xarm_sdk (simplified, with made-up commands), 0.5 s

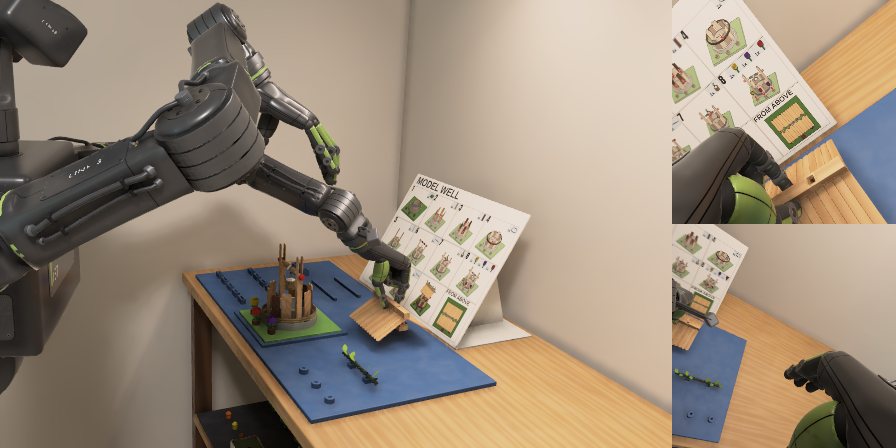R 427 9 392, 0 0 -100, 100 0 0, 96, tips 15 -12 123, 21 106 124, 4 106 125, -13 107 122, -28 104 102. L 660 273 84, 5 1 -100, -96 -28 -5, 1, tips 15 -35 124, 16 -58 125, 7 -45 63, -10 -42 56, -22 -41 51. Base. Camera 330 -1023 601, 16 95 -26, 99 -15 4
right.set_servo_cartesian([426.6, 8.7, 392.4, -179.9, 0.1, 90.0])
right.set_gripper_position(850)
right.move_thumb(15.0, -12.0, 123.1)
right.move_index(21.1, 105.6, 124.2)
right.move_middle(4.0, 106.2, 125.3)
right.move_ring(-12.5, 106.7, 121.6)
right.move_little(-28.1, 104.4, 102.2)
left.set_servo_cartesian([660.4, 273.3, 84.1, -177.0, 0.0, -73.7])
left.set_gripper_position(11)
left.move_thumb(15.1, -35.0, 124.3)
left.move_index(15.9, -57.6, 125.2)
left.move_middle(6.7, -44.8, 62.8)
left.move_ring(-10.0, -42.2, 56.2)
left.move_little(-21.7, -41.3, 51.3)
base.move(0.0, 0.0, 0.0)

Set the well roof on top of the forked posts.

right.set_servo_cartesian([426.3, 8.6, 392.6, -179.9, 0.1, 90.0])
right.move_thumb(14.9, -11.9, 123.1)
left.set_servo_cartesian([655.5, 274.6, 138.5, -177.0, 0.0, -73.7])
left.set_gripper_position(0)
left.move_thumb(16.1, -43.3, 121.7)
left.move_index(17.2, -50.6, 122.9)
left.move_middle(6.6, -44.7, 62.6)
left.move_ring(-10.1, -42.4, 55.8)
left.move_little(-21.2, -40.9, 51.4)
base.move(0.0, -0.1, 0.0)
